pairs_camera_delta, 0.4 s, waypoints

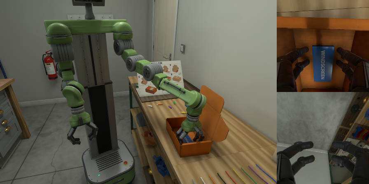R -262 241 750, 14 97 19, 88 -21 42, 39, tips 19 -28 131, 18 28 131, -18 28 131, -18 -28 130. L 268 268 813, 2 91 42, -99 7 -13, 68, tips 18 41 147, 18 -43 146, -18 -42 146, -18 43 146. Base. Camera 1464, -2 -91 -42

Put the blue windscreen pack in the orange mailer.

R: position x=+0 y=+0 z=+0 rotation rx=+0.3 ry=+0.0 rz=+0.0 grip=+1 thumb thumb_x=+0 thumb_y=+0 thumb_z=+0 index index_x=+0 index_y=+1 index_z=+0 middle middle_x=+0 middle_y=+0 middle_z=+0 ring ring_x=+0 ring_y=+0 ring_z=+0 | L: position x=-3 y=-43 z=-16 rotation rx=+0.0 ry=-0.1 rz=+0.1 grip=-1 thumb thumb_x=+0 thumb_y=+0 thumb_z=+0 index index_x=+0 index_y=+1 index_z=+0 middle middle_x=+0 middle_y=+0 middle_z=+0 ring ring_x=+0 ring_y=-1 ring_z=+0 | base forward=+0 left=+0 turn_left=+0.0
